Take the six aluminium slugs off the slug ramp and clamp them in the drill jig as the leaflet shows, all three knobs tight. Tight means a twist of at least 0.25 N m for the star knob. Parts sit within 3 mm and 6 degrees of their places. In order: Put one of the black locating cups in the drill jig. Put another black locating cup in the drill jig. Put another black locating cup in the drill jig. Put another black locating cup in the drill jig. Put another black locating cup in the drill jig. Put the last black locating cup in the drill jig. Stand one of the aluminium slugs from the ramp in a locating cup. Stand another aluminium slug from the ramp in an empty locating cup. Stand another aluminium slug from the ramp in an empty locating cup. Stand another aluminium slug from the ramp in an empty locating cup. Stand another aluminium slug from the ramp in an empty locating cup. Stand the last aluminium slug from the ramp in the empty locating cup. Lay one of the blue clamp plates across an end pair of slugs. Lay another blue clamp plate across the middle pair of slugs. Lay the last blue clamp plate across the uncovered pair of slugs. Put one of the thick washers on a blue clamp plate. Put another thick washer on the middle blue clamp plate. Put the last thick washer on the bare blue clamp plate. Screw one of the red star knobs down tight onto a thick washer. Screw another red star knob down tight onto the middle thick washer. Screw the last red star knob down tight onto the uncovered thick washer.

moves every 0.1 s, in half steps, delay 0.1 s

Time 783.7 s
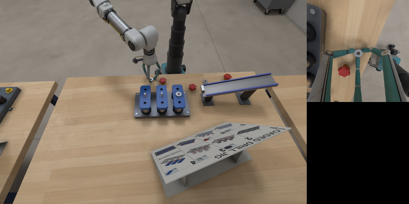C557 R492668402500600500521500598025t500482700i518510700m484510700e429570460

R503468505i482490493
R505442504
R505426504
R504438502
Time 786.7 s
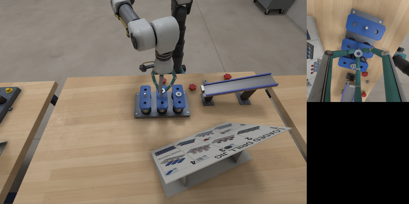C557 R508635353500600500520500598024t500483699i517510699m484510699e465562432

R503506505
R504514507
R504520507
R504520507
R502516508
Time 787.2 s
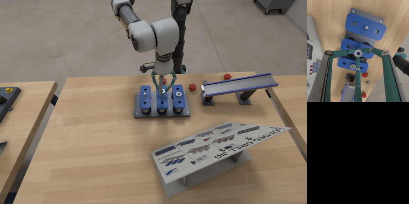C557 R508637353500600500520500598024t500483699i517510699m484510699e465563432

R502514508
R501508506
hold
hold
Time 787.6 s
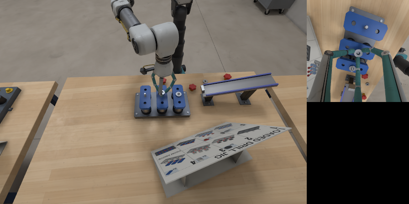C557 R508640354500600500521500598024t500482699i518509699m484509699e465564432

hold
hold
R502506503
R503516505
R503524505
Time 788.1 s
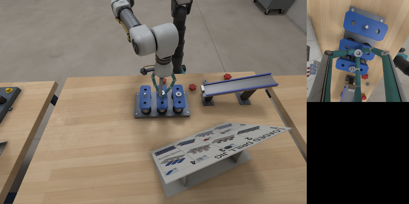C557 R508641354500600500520500598024t500482699i518509699m485509699e465564432

R503524505m515492495
R503516505
hold
hold
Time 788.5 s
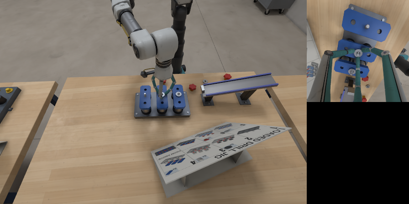C557 R508644354500600500520500598025t500482699i518509699m484509699e465566433

hold
R503500505500502500500t500507498i490495497m508496497
Rt500501500i500500501m500500501
R502500503t500499500i501501500m499501500
R502494503500500500500t500499500i501501500m499501500
R508470509t500499500i502502500m498501500
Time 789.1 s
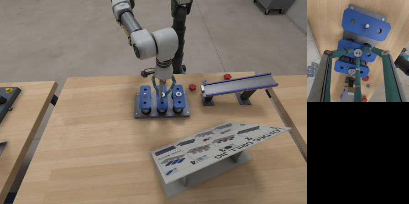C557 R508644354500600500521500598028t500480700i520509699m483510699e465566432

R516442520t500498500i502502500m498502500
R538428542t500491499i506505500m493504500
R561432569t500486500i510507500m488507500
R588456597t500484500i513509500m485508500
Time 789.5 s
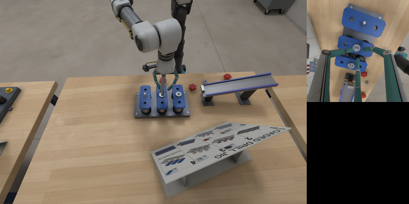C557 R513636359500600499521501598047t500469699i526515700m475514699e463562433

R608482618t500485500i514509500m485509500
R623504628t500489500i510506500m489506500
R630520628m494504500
R639530616i502501500
